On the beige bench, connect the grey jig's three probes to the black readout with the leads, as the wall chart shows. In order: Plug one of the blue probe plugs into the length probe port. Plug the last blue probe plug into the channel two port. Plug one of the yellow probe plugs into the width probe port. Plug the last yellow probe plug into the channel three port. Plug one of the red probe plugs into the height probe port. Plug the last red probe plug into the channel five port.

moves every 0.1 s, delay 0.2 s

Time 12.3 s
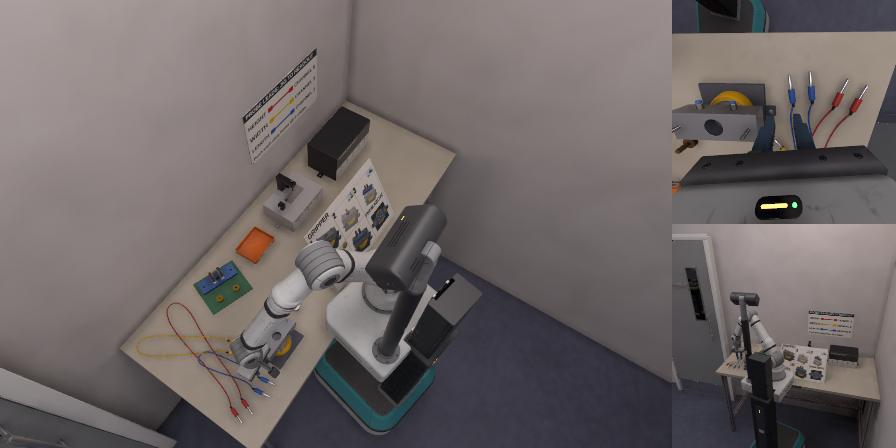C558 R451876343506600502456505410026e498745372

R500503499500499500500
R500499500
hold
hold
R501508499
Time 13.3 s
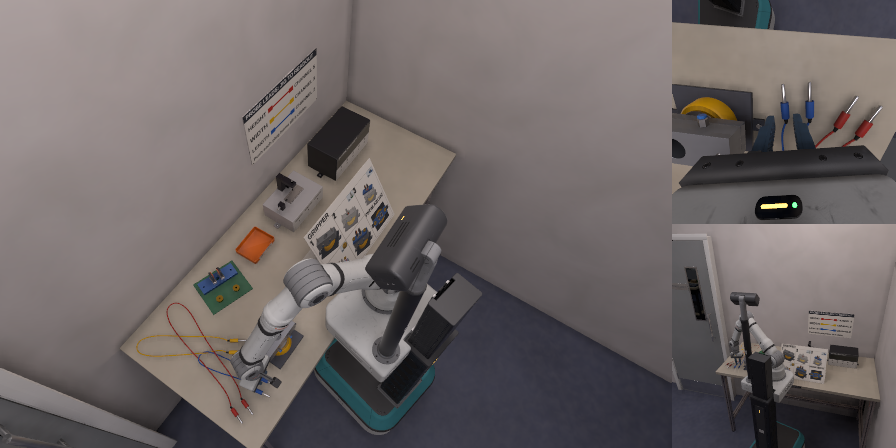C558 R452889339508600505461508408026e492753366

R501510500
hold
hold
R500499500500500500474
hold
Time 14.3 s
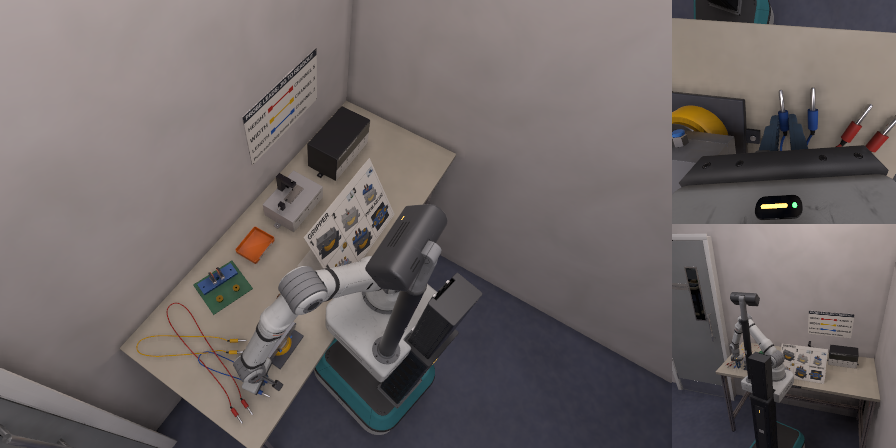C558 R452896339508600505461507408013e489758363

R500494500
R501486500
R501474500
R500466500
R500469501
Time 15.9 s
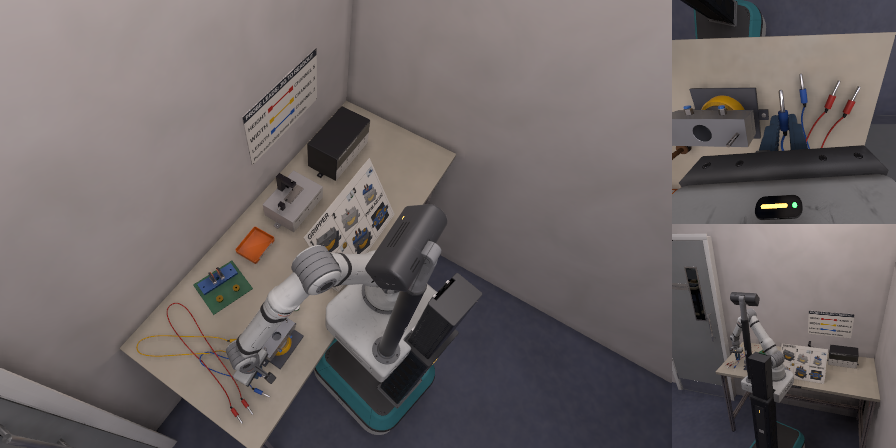C558 R447871340507600496445500416013e498744374

R465435511487533508500
R464433512487533510500
R463433512489533512500
R462433513490533513500
R463432512492533512500
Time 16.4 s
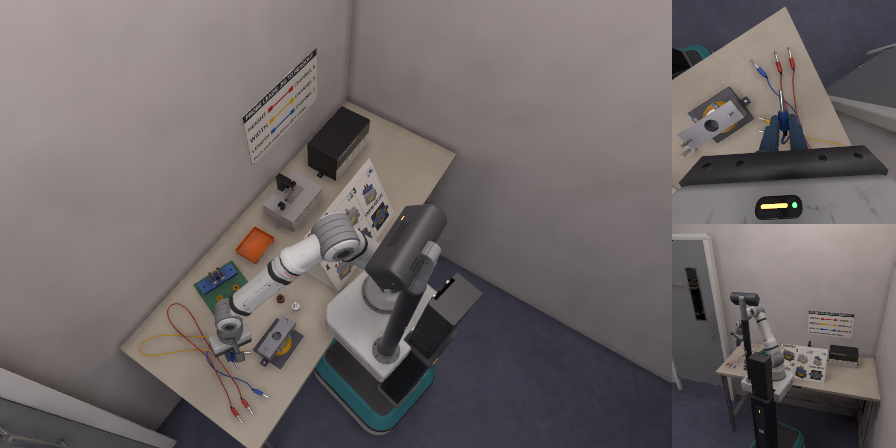C558 R431842345487596476413477456013e508733387

R466431511493533509500
R473430511494533505500
R479428511493533501500
R484427508491532498500
R487427505488532495500
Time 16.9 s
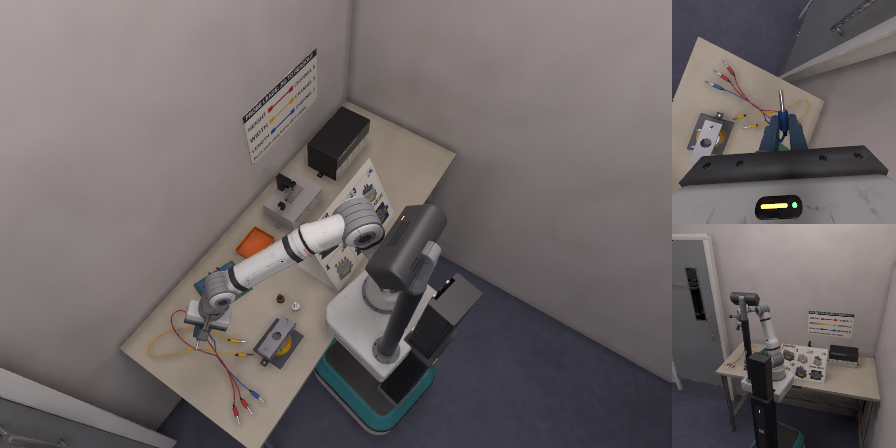C558 R414807351459589480409461514013e520726394

R489427503485532494500
R491427502484532494500
R492427502483532496500
R492429502483531498500
R493438502484528501500
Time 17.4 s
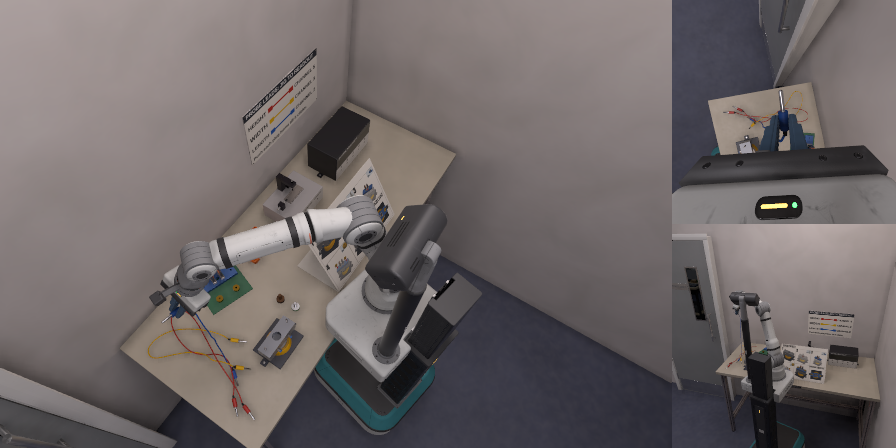C558 R408769353457589483430479568013e521726395

R495449501487524502500
R496464500491517502500
R496477499494511501500
R497490500
hold
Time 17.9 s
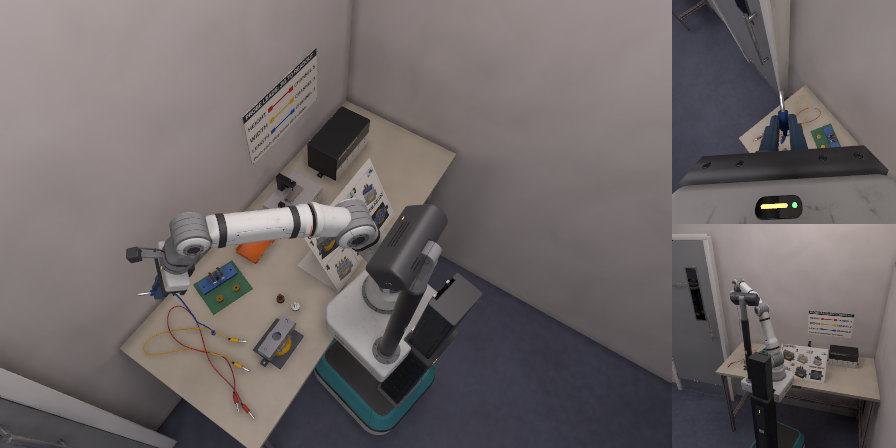C558 R406743354449584483464498593013e517728393

R500500500
hold
hold
hold
hold
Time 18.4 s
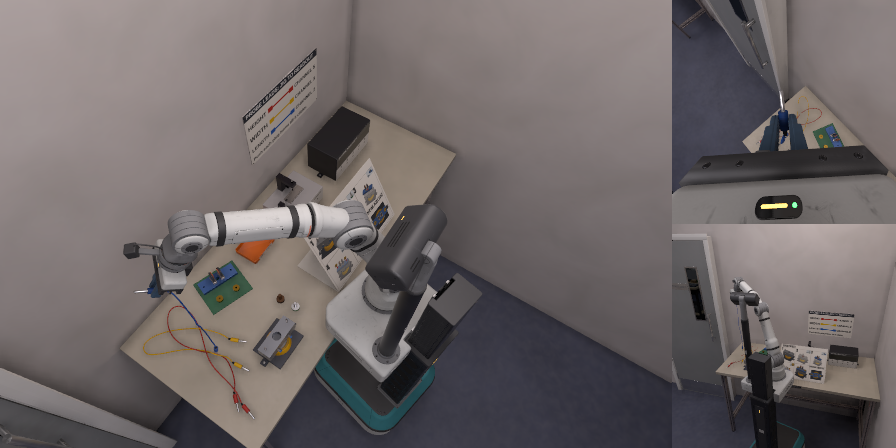C558 R405741354449584483467499594013e516728393

hold
hold
hold
hold
hold
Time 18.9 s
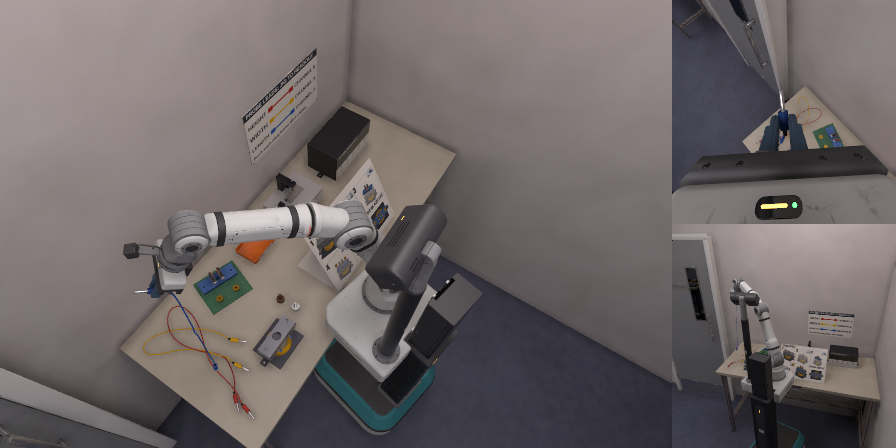C558 R405741354449584483467499594013e516728393

hold
hold
hold
hold
hold
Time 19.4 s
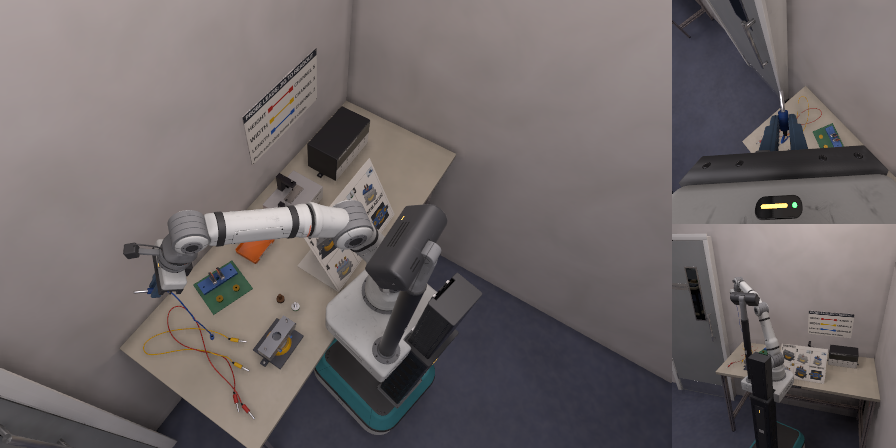C558 R405741354449584483467499594013e516728393

hold
hold
hold
hold
hold
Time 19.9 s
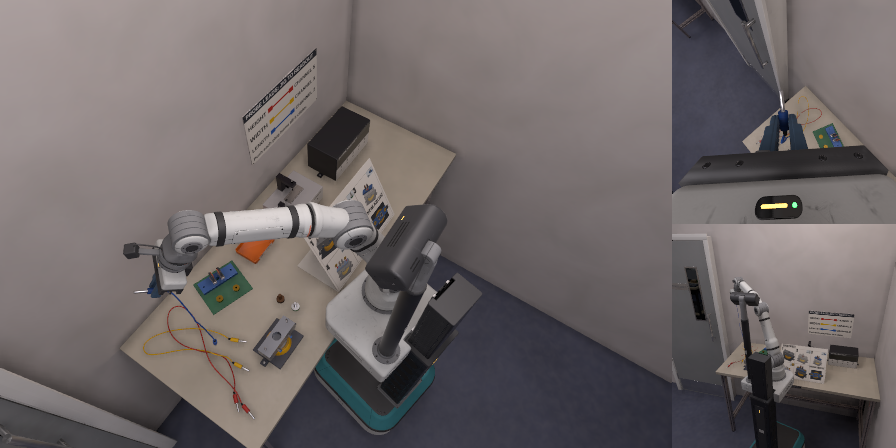C558 R405741354449584483467499594013e516728393

hold
hold
hold
hold
hold
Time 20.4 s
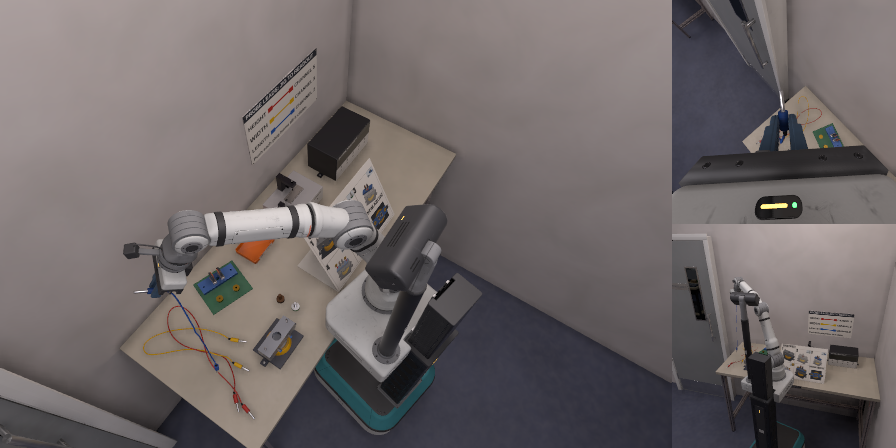C558 R405741354449584483467499594013e516728393

hold
hold
hold
hold
hold
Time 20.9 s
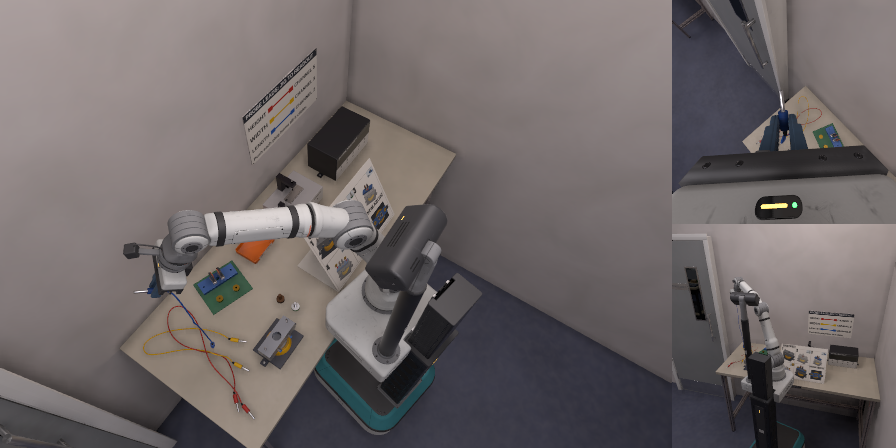C558 R405741354449584483467499594013e516728393

hold
hold
hold
hold
hold
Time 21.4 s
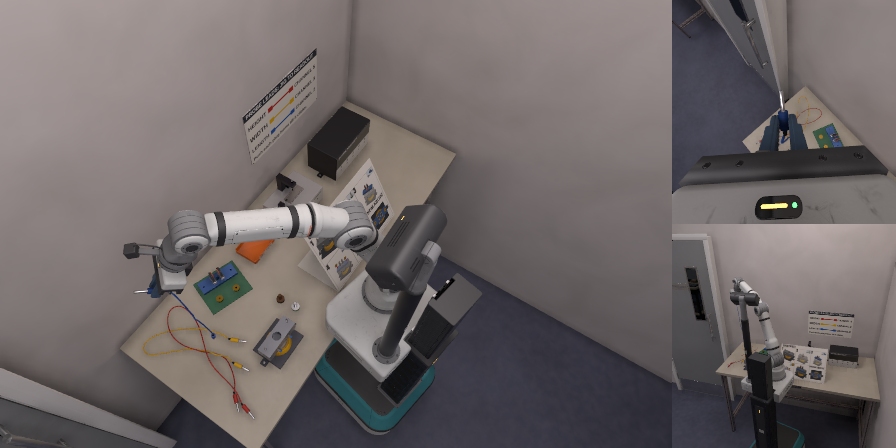C558 R405741354449584483467499594013e516728393

hold
hold
hold
hold
hold
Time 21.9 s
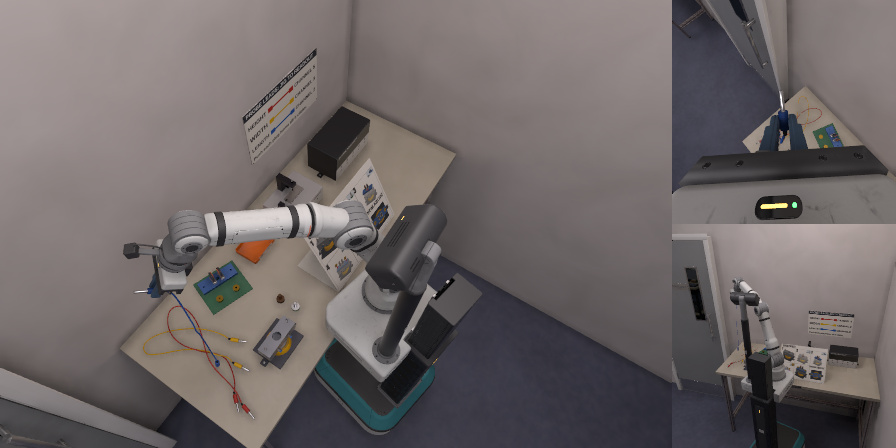C558 R405741354449584483467499594013e516728393

hold
hold
hold
hold
hold
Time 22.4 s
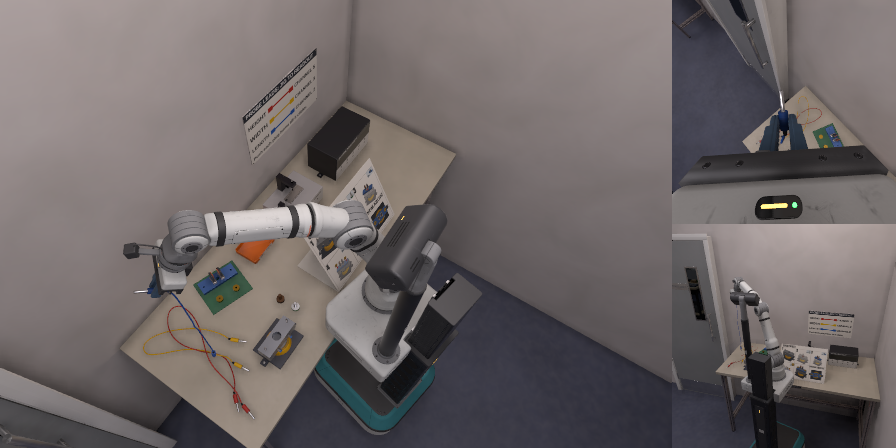C558 R405741354449584483467499594013e516728393

hold
hold
hold
hold
R503499507500502500500
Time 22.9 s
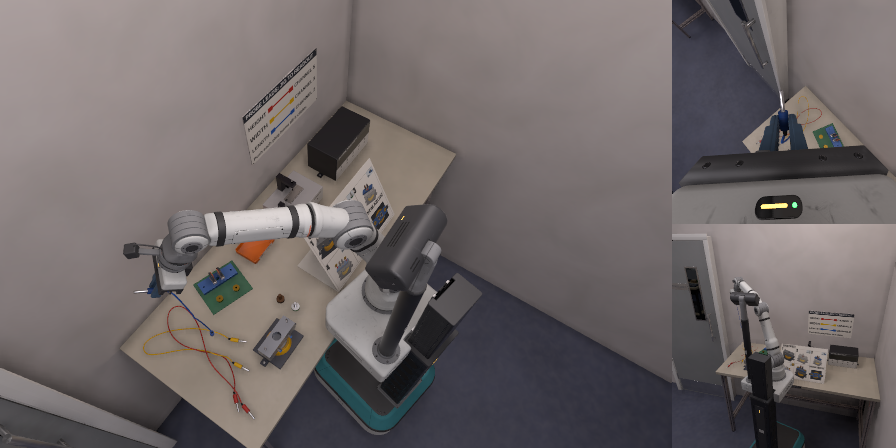C558 R405741354449584483467499594013e516728393

R507499517500504500500
R513499532500507499500
R517498544501509499500
R519498551501510498500
R519499552501510498500
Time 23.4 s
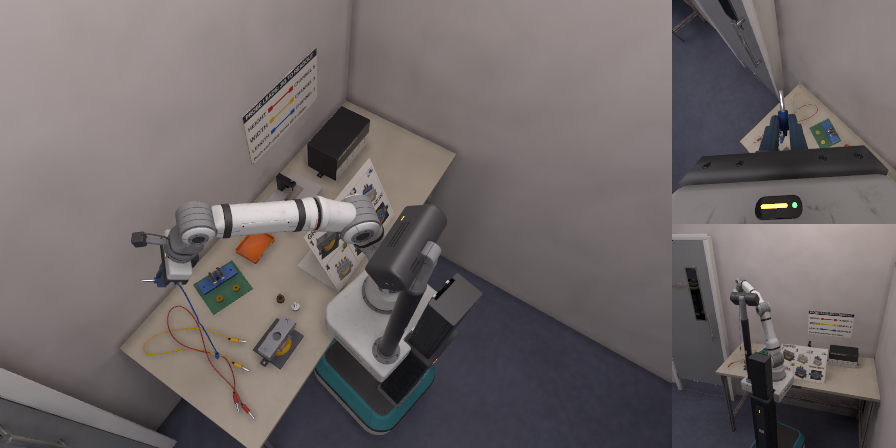C558 R408741363448584486473499596013e520726396

R519499553501511498500
R519499553501511498500
R520499553500511498500
R520500553500510498500
R520500553501510498500
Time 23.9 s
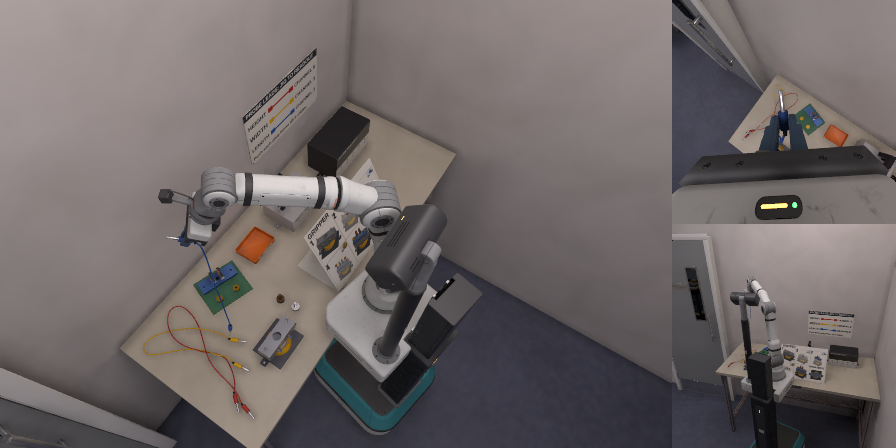C558 R417741390449586496491499600013e533722403

R521500553501511498500
R521503552500511498500
R521508550500511498500
R521518547499512498500
R521528543499513498500
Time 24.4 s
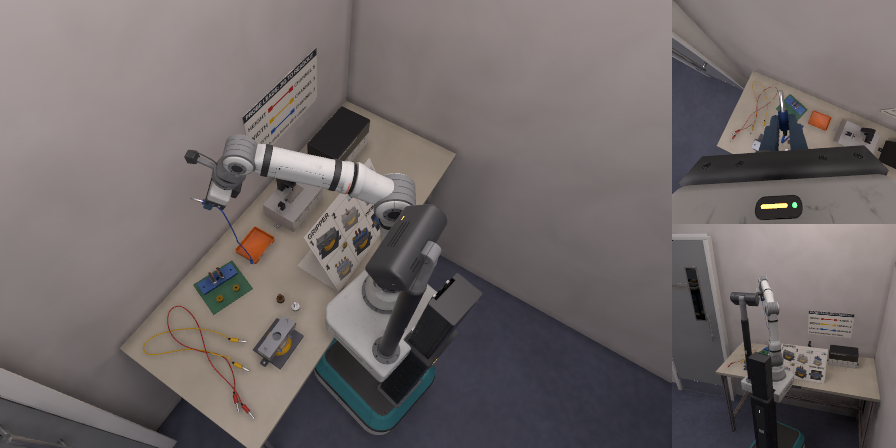C558 R427742417452587505509499600013e543720407

R520538538499513499500
R518546532499512500500
R517551527498512500500
R517552524498512500500
R517552524498512500500
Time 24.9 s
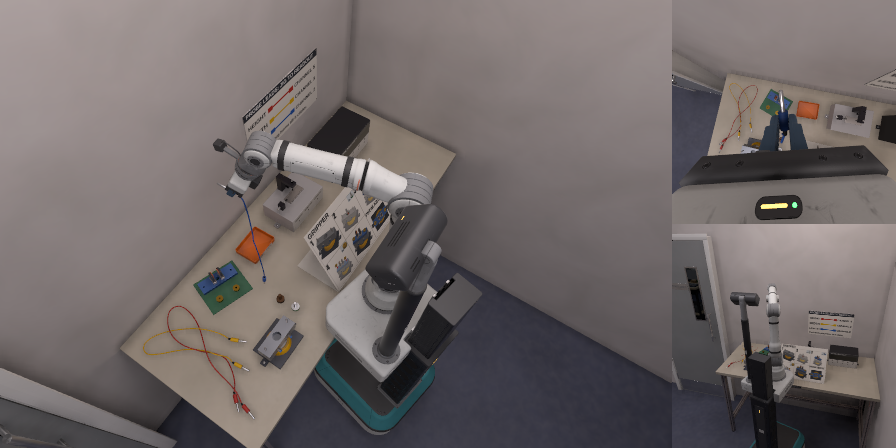C558 R438762438455588513532502595013e553720407

R516552524498511501500
R516553525498511501500
R516553525498512500500
R517553525498512500500
R518552525498512500500
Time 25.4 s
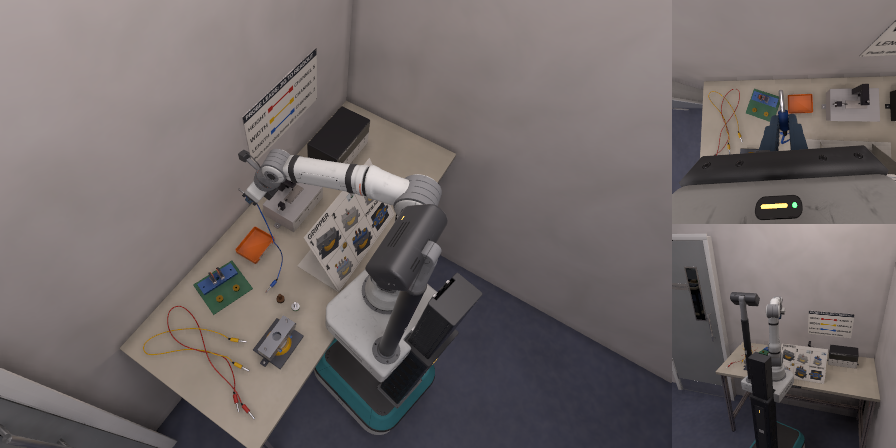C558 R446789451458589519551506586013e556720406

R521550528499512499500
R524548531499512497500
R529546535499512495500
R534543538500513494500
R539540542500514491500
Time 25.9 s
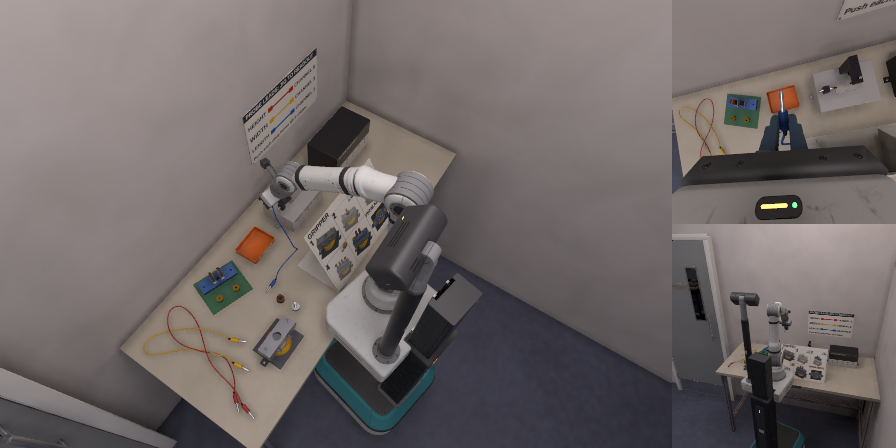C558 R455813464464590524566507575013e551720408

R543537546499514489500
R545534548498514488500
R546531548498514487500
R548530547498515486500
R548530546497515486500
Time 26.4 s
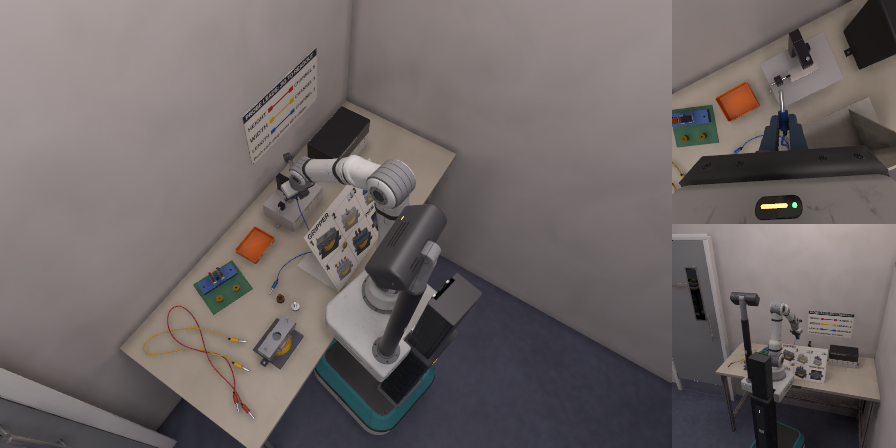C558 R475832487485595528582497557013e541721418

R547533545496515486500
R545536541496514485500
R536545531496510481500
R525552520496505477500
R514555509498496478500
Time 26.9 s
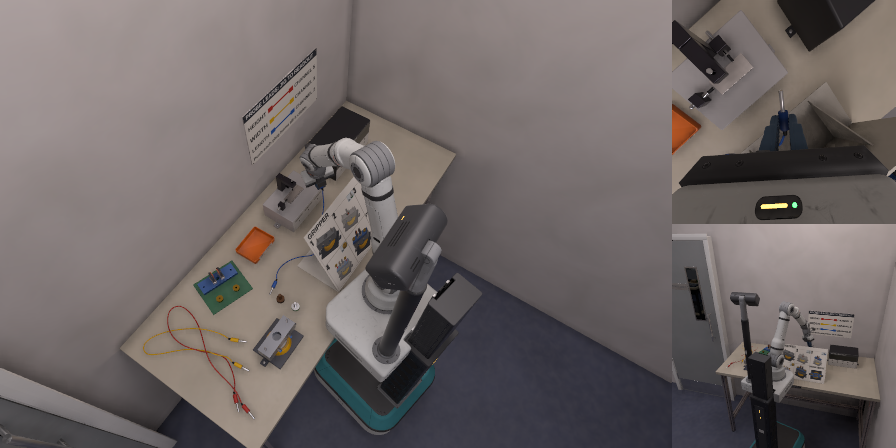C558 R499850509515597521591478536013e531728439

R509553504501486483500
R507547501503475492500
R504540501503469499500
R500532501502469502500
R497525501501473503500
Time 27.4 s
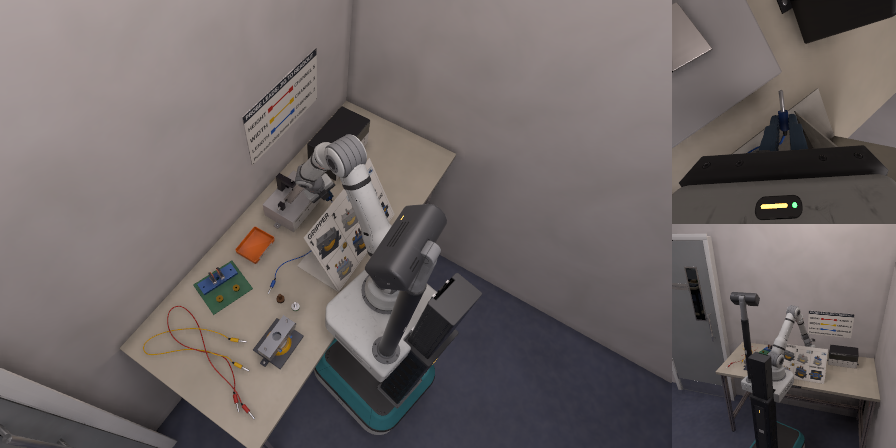C558 R505876513535589528572455552013e515743458

R496518501500480503500
R496512500500486502500
R498506500
hold
hold
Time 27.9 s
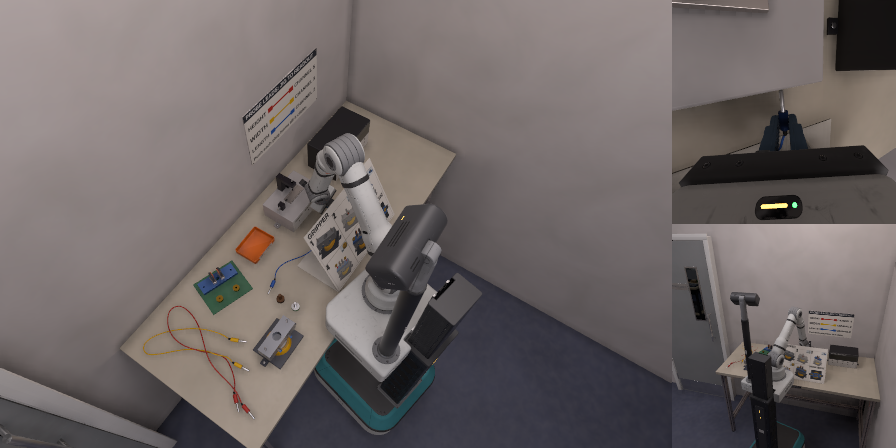C558 R504887513519590539550457575013e513747462

R500500500500499500500
hold
hold
hold
R497500501
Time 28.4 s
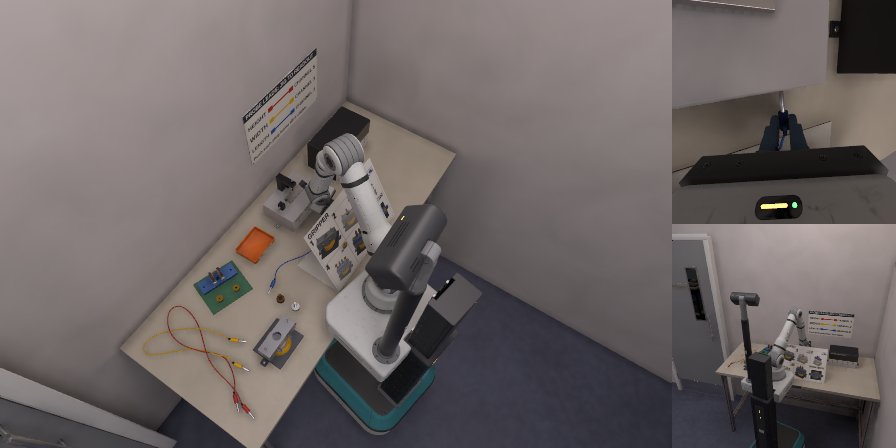C558 R504887513519590540549457576013e513747462

R494500502500500499500
R491500505
R490500507
R488500509
R486500510
R485500510
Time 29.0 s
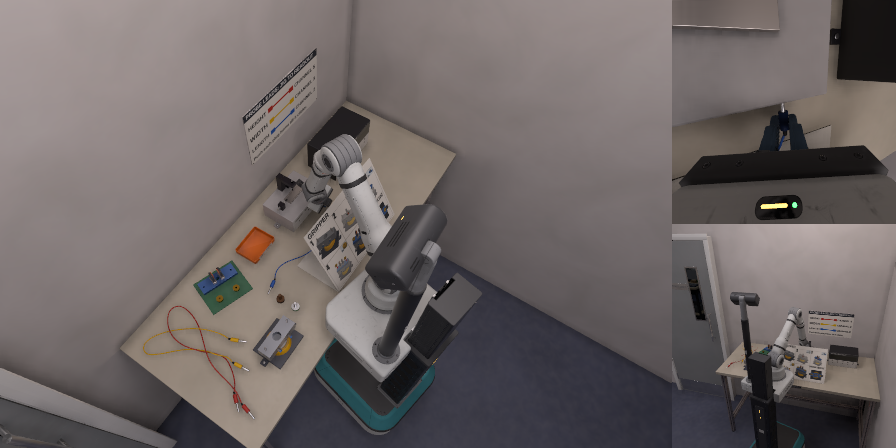C558 R501887515520590539549456576013e512748463

R486501509500500501500
R489501508
hold
hold
R495500504
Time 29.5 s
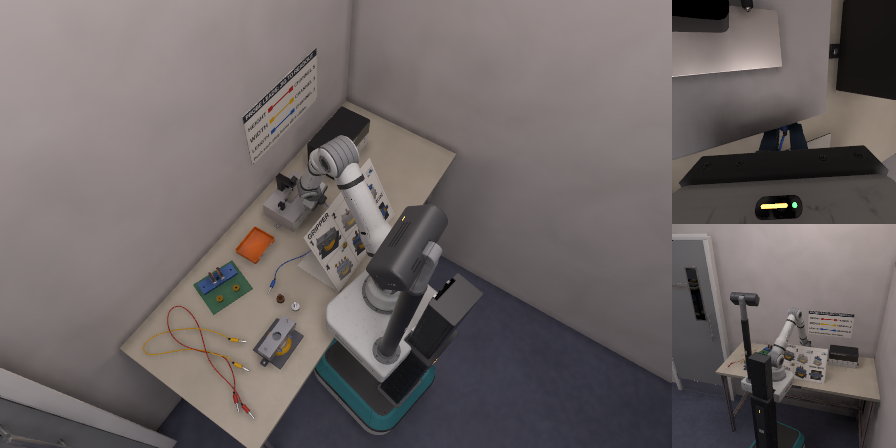C558 R496887518520590539549456575013e509750463

R498500502
R500500500
R502500499
hold
hold
R501500499500500500515
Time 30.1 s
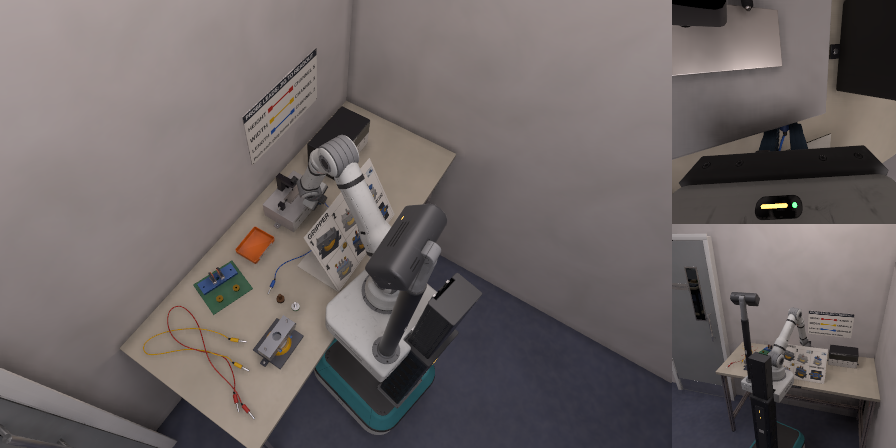C558 R496887518519590539549457576013e510750463

R501500500500501500508
hold
R500500500
hold
hold
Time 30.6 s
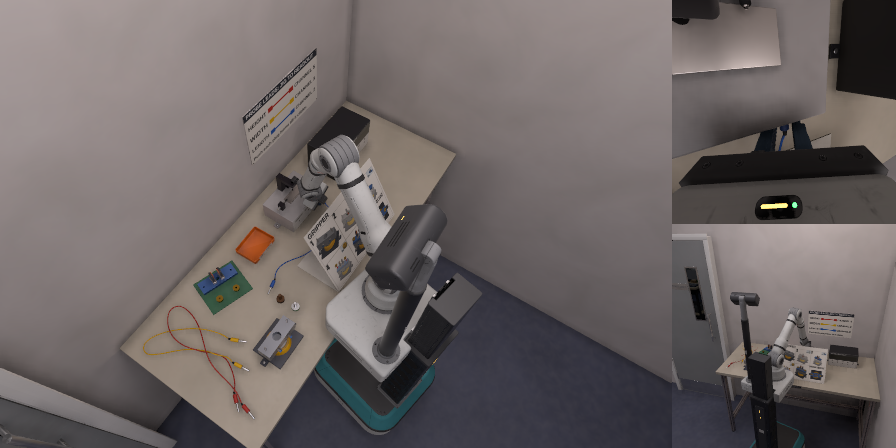C558 R496887518519590539549457575021e510750463

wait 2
R499492496
R498484492500501499505
R500474491500508499500
R504469493500518499500
R507466498499530500500
R510464500498537501500
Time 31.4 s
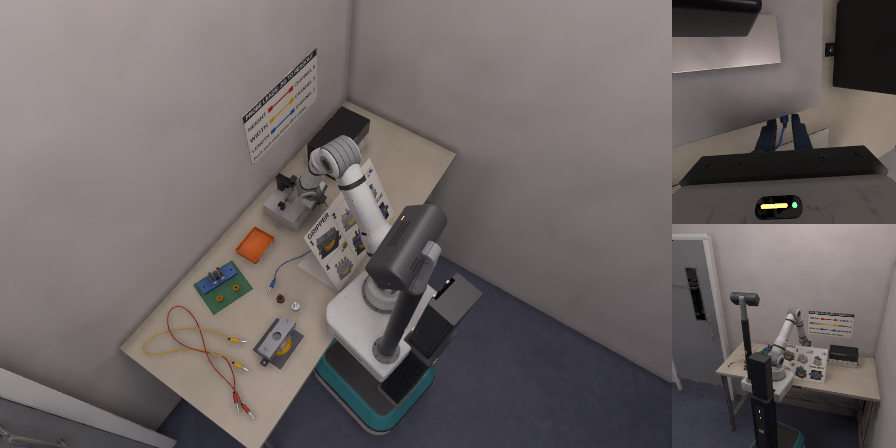C558 R496882515522590538552456573024e511746459

R510461499498534505500
R508457497498524510500
R504454493500511516500
R498456488501498519500
R488468478501484516500
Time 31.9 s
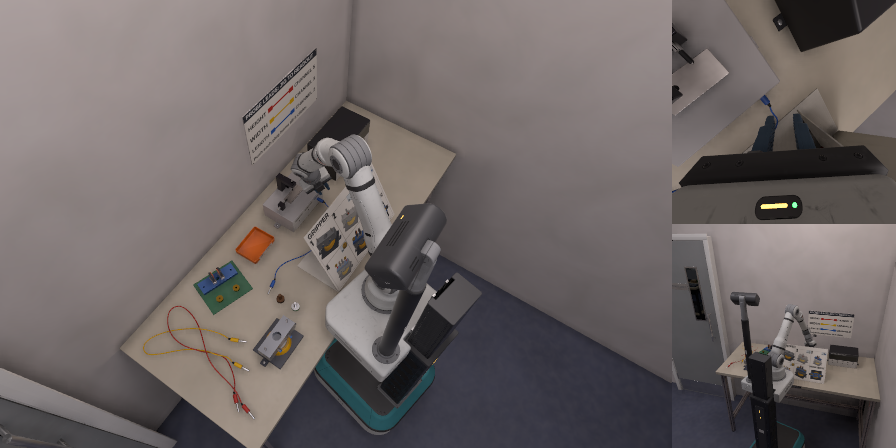C558 R500863514531593521584463538026e519738453

R478481468501473510500
R467490458501464505500
R460494452500458503500
R459496447499454503500
R460498446498453503500
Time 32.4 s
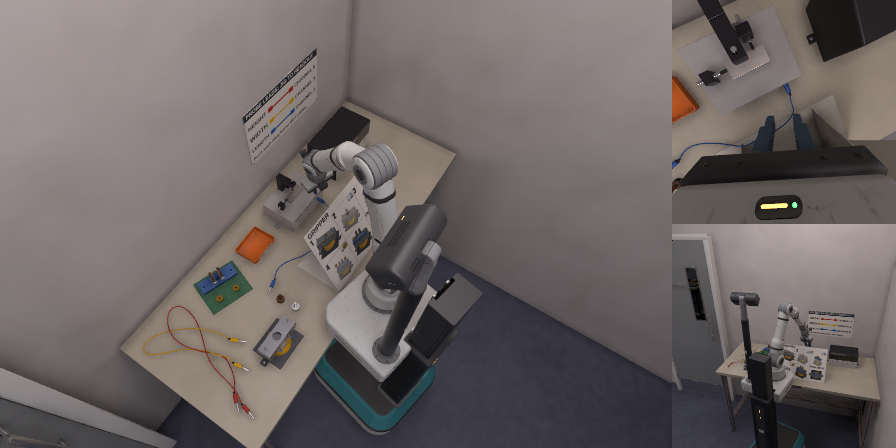C558 R492848502502597526575482563026e533726434

R462501446497454502500
R462504446496455501500
R463510445496455500500
R464515444495456500500
R467520446495457500500
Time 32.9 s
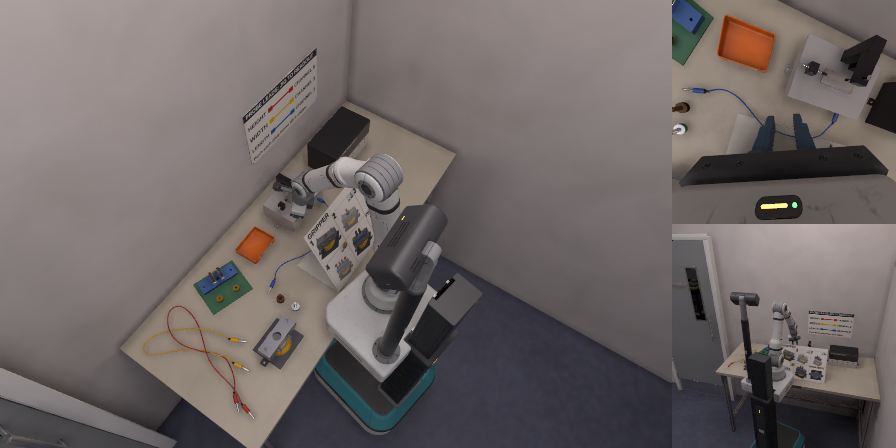C558 R473848474481597515507486599026e534723424

R471523450496459500500
R478527457497463501500
R483530463497467503500
R489535468496469503500
R492539472496469503500
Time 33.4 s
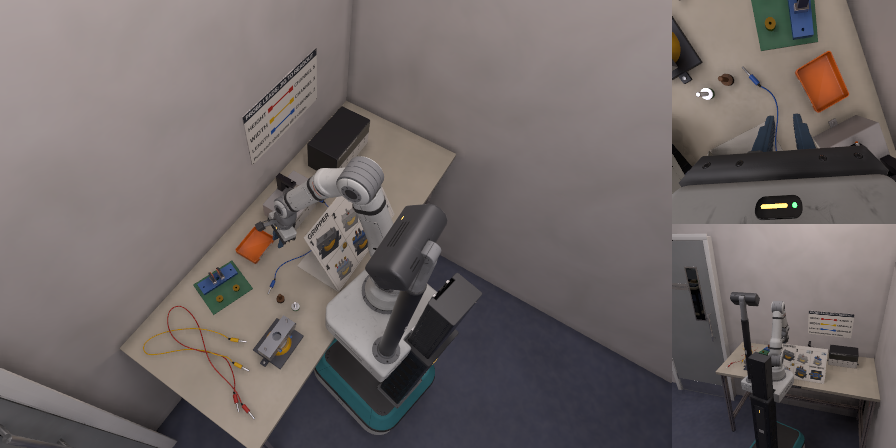C558 R458858448478597494440491579026e521727424

R494541476497470503500
R495538481497473503500
R498528486497480503500
R500517491498487502500
R501508495
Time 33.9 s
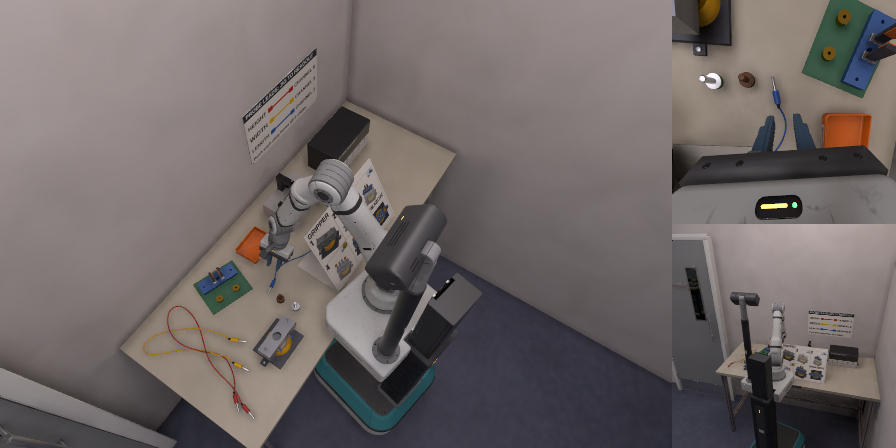C558 R454876434481596478408491539026e503737430

R501502498500498500500
R500500500
hold
hold
hold
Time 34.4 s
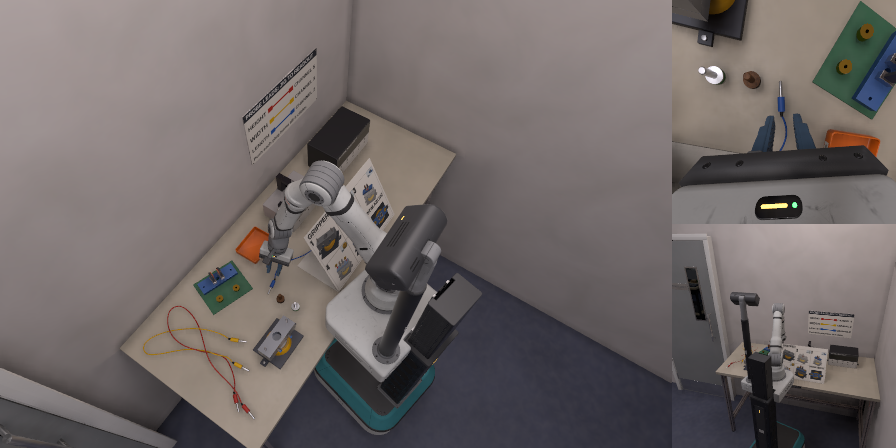C558 R454881431482595474405490528026e499740431

R500507497500502500500
R500516495500503500500
R499524493500503500500
R498528493500503500500
R498525493
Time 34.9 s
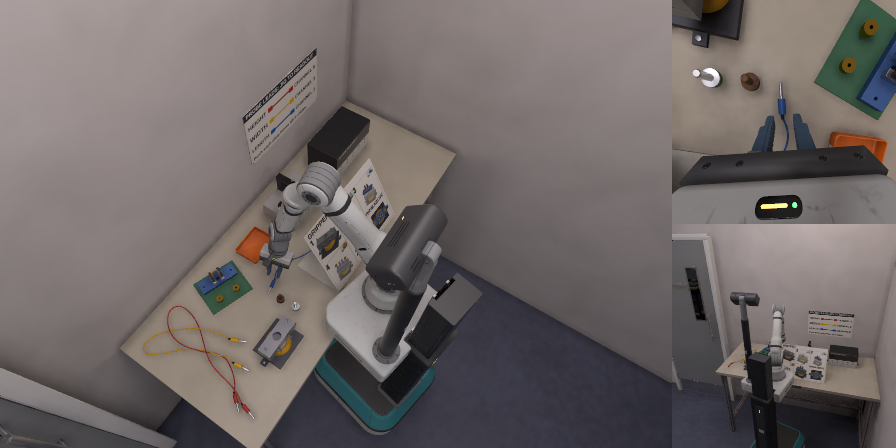C558 R454885430482595475405490531026e497742431

R498519495
R499509497
R500503499
hold
R500500500500500500474
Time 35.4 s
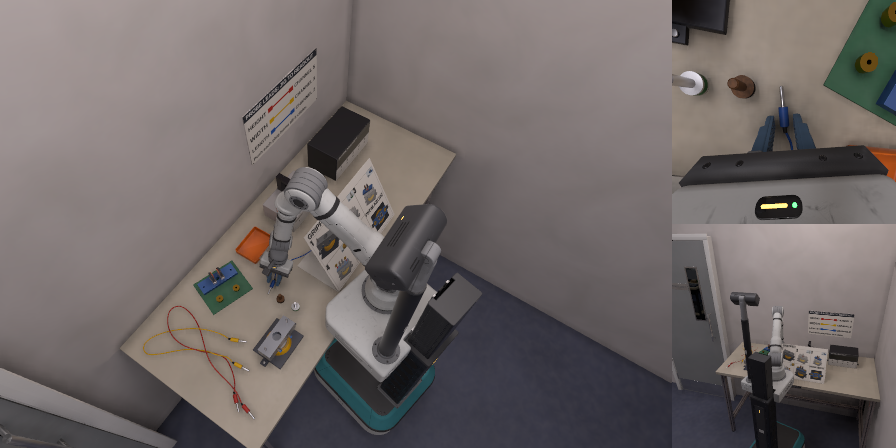C558 R453895427481595475406490533026e488749433

hold
hold
hold
hold
hold
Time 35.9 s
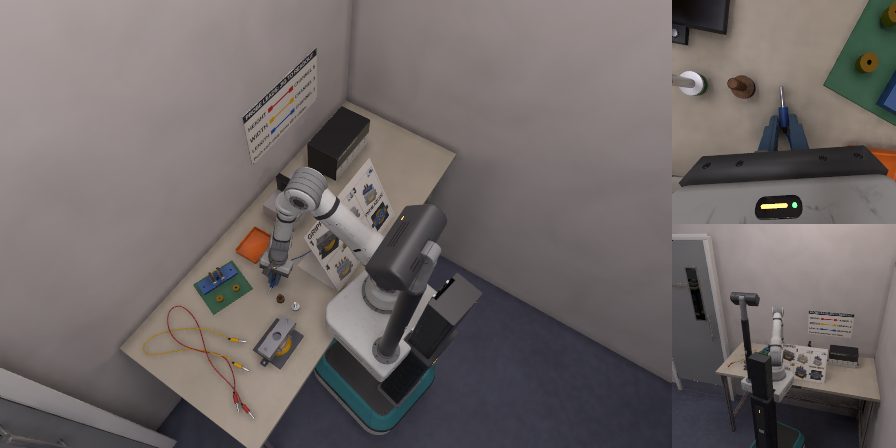C558 R453895427481595475406490533013e488749433

R500498500
R500493500
R500486500
R501475501
R501467501
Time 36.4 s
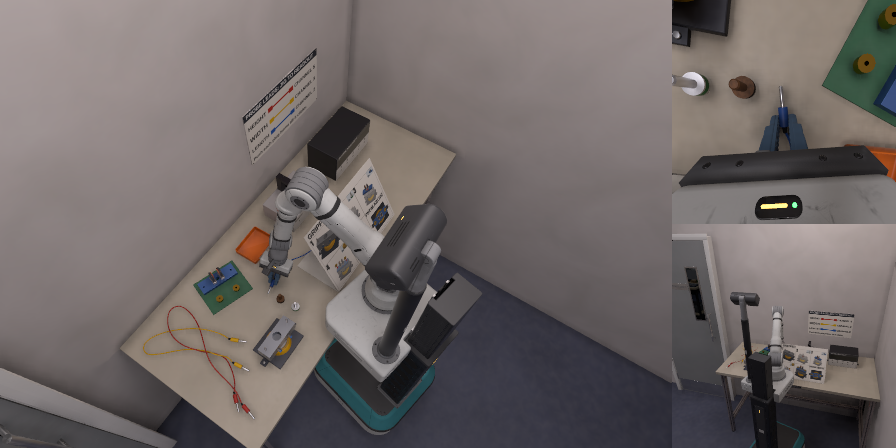C558 R453893428481595475406490533013e489748432

R500470501
R499479500
R499490500
hold
hold
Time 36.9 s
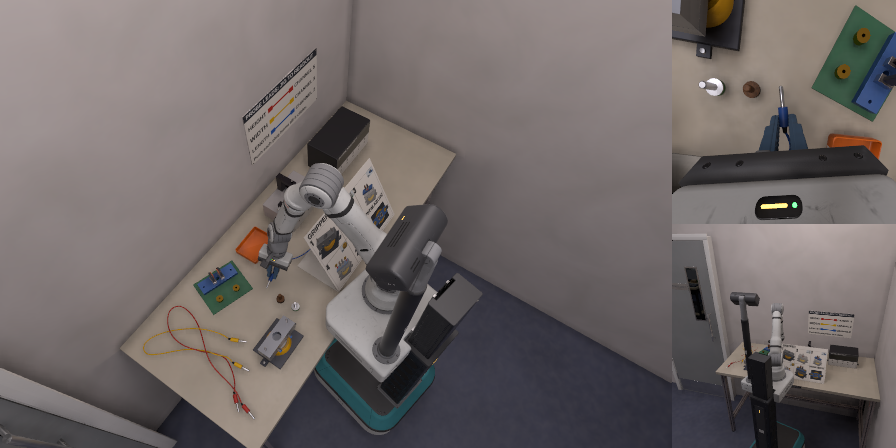C558 R453880428481595475406490533013e498740429

hold
R500493503501502500500
R501485508503505501500
R503471516506510501500
R504460522508514501500
R505454527509516501500
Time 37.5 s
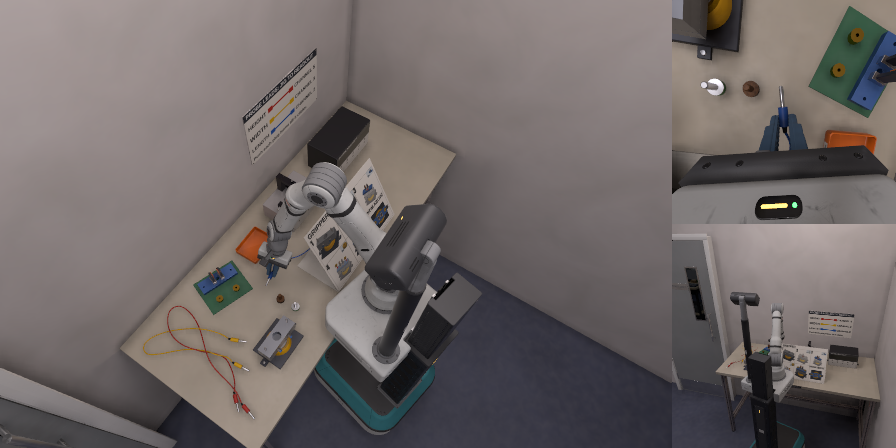C558 R453877429480595477407489536013e502737428

R507453530510517500500
R510454534509519500500
R514456538509520501500
R520459544508521502500
R526461549508522502500
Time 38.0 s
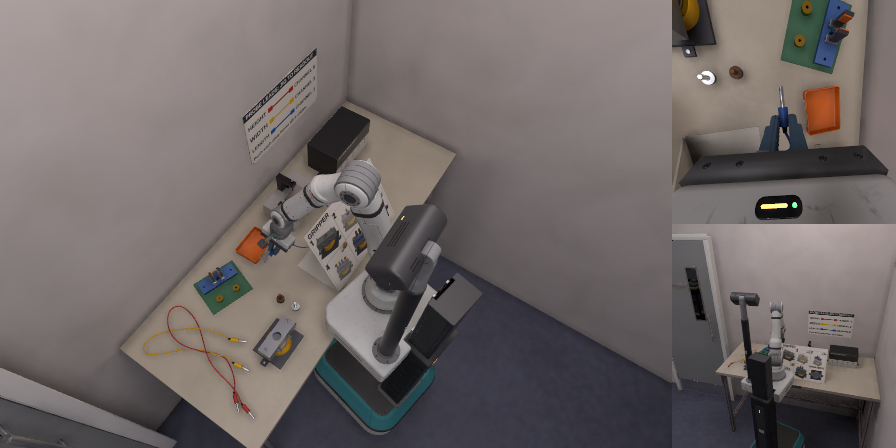C558 R456855443475597498420481558013e523725421

R532466555507522503500
R537470558506522504500
R540475558505521505500
R541479557505520505500
R541484558505520504500
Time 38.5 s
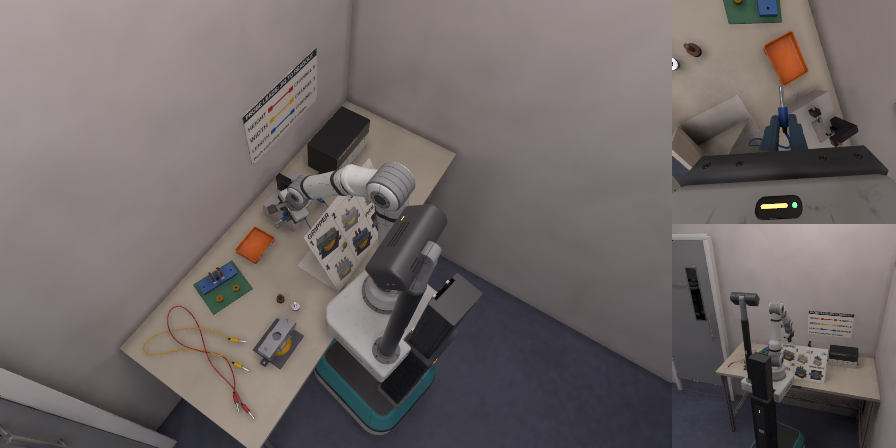C558 R469837469473594519448469580013e542721416

R541488559505520503500
R542493560504521503500
R543496561503521503500
R544501562502520503500
R545506563501520502500
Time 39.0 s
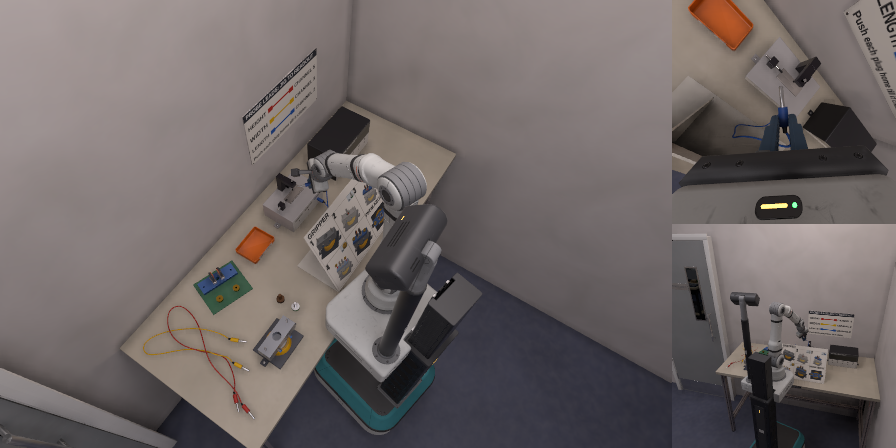C558 R491828502475590537485459590013e547721419

R546510561499520502500
R547511557497520502500
R549514554496520503500
R550517552495521504500
R550521549493521505500
